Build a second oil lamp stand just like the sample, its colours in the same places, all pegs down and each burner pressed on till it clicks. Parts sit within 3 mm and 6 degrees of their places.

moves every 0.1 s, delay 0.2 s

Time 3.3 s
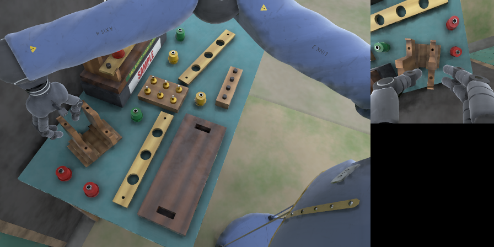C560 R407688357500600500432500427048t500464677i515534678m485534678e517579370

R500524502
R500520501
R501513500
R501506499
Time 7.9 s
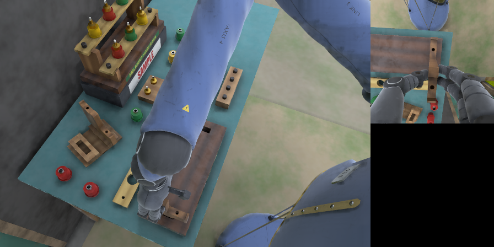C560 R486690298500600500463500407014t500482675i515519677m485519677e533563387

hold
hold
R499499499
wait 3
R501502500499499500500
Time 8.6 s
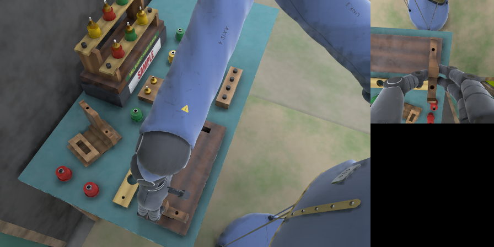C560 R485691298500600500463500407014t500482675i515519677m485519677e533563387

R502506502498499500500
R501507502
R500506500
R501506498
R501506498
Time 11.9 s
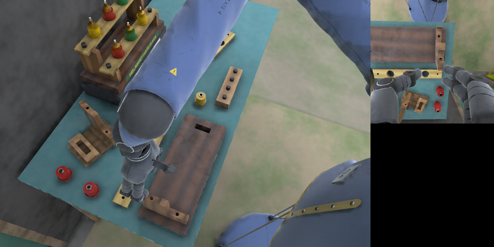C560 R475680312499600498458498409048t500464676i515534678m485534678e540558393

R467499540501506500500e500503503
R467500540501505501500e498506503
R466502540501506501500e495509502
R466504541501506501500e493511500
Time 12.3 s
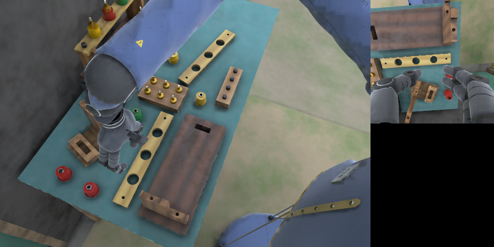C560 R459678330500600498450499413048t500464676i515534678m485534678e542559396

R467505540502505501500e491512498
R467504539502506501500e489512496
R467504539501506500500e487514494
R466504540501505501500e486515492
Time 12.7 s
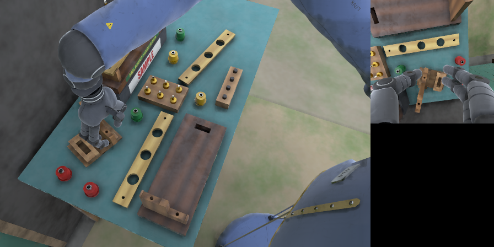C560 R444680349500600499443499418048t500464676i515534678m485534678e539563397

R467505538501505501500e484516490
R469505535502505501500e483516488
R475507529502505501500e484517489
R482510520
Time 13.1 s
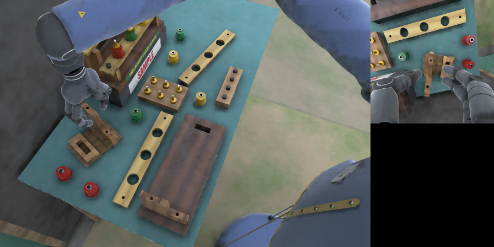C560 R429683367501600499436500423048t500464676i515534678m485534678e534568393

R490510510501501501500
R497507503
R500503499
R501501498
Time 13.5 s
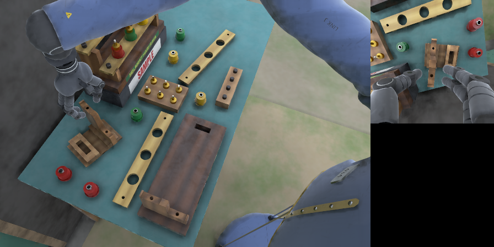C560 R422687375500600500433500425048t500464676i515534678m485534678e529574390

hold
hold
hold
R501510497500501500500
R501521497500502500500
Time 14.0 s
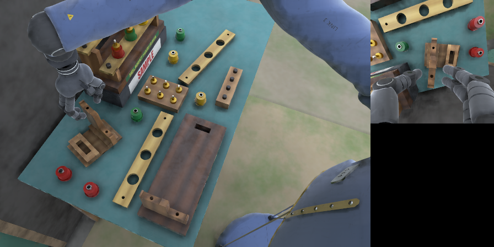C560 R422688375500600500434500425048t500464676i515534678m485534678e529574391

R501524498
R501520498
R501513498
R501506498
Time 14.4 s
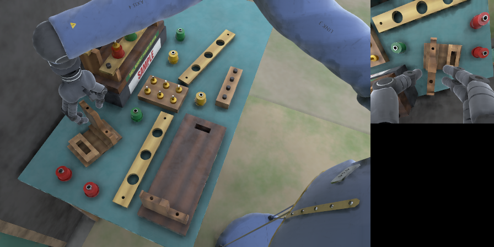C560 R422696374500600500432500426048t500464676i515534678m485534678e528579392

hold
hold
hold
Rt500507501i500493501m500493501
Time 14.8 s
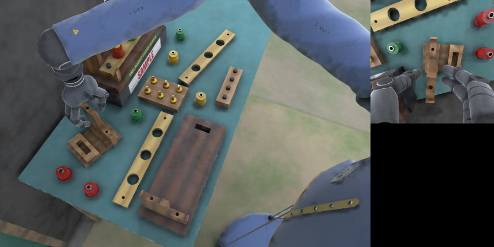C560 R422700374500600500432500426048t500464676i515534678m485534678e527582393

Rt500511501i500489501m500489501
Rt500511500i500489500m500489500
Rt500513500i500487500m500487500
Rt500506500i500495500m500495500
Rt500506498i500495499m500495499
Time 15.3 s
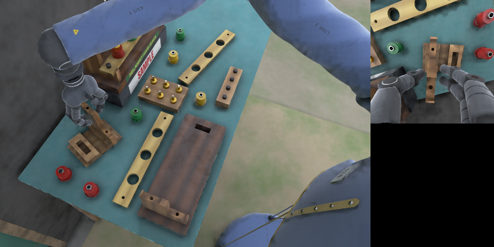C560 R422700374500600500432500426030t500473677i515526678m485526678e527582393

Rt500514494i500489496m500489496
Rt500522490i500482493m500482493
R500496499t500522490i500482493m500482493
R501491499i500482493
R501483499t500521490m500482493e499492494
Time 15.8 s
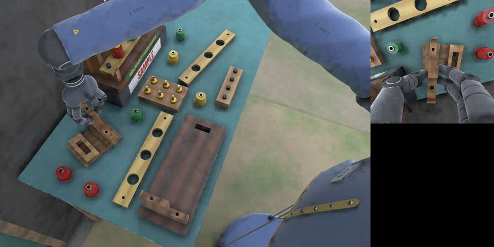C560 R422700374500600500432500426015t500482676i515519678m485519678e527582393

R501475499
R510473498500499500500
R527477499500497500500
R542485501500496500500
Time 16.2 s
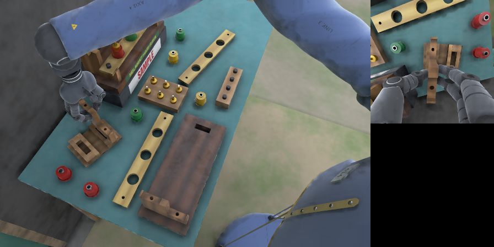C560 R422694374500600500432500426014t500482675i515518678m485518678e528578392

R549492502500495499500e532485531
R551496501500494499500e532486529
R551497500500494499500
R551496500500494499500
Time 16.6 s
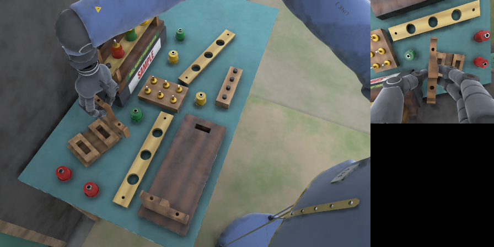C560 R438688375499600501437500423014t500482675i515518678m485518678e541569403

R551497500499494499500
R550497500499494499500e533493524
R551497500500494499500e533492521
R552496499500494498500e533493521
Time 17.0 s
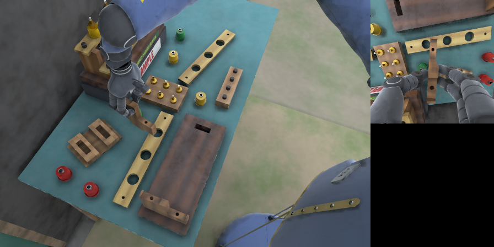C560 R461687376499600501444500417014t500482675i515518678m485518678e557564417

R551497500500494498500e534495521
R550497500500494499500e535495519
R551497500499494499500e536496518
R551496500499494499500e537496518
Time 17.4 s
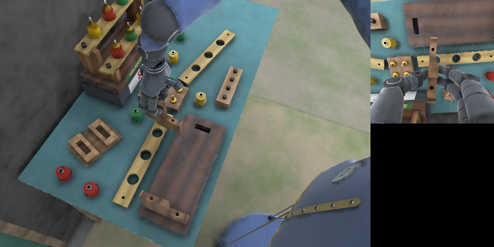C560 R483686377499600501452500412014t500482675i515518678m485518678e572560426

R551497500500495499500e537498517
R544501500500495498500e530501514
R534506500500496498500e522505512
R520508499500498499500e511507509
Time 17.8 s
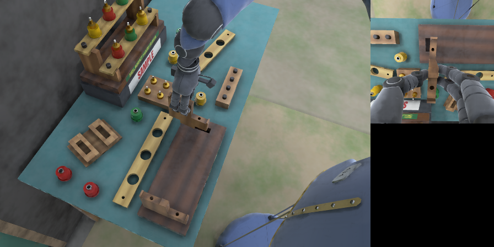C560 R506686377498600501460500409014t500482675i515518678m485518678e589557434

R508508498500499499500e502506505
R502504498
R500501499
R500499499
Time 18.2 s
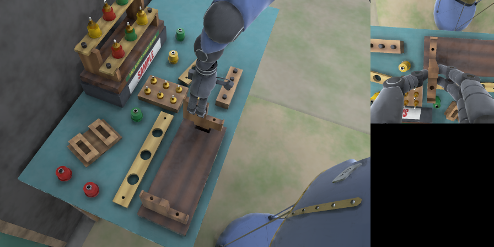C560 R516690378499600501463500407014t500482675i515518678m485518678e595559437

hold
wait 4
R500497498
hold
hold
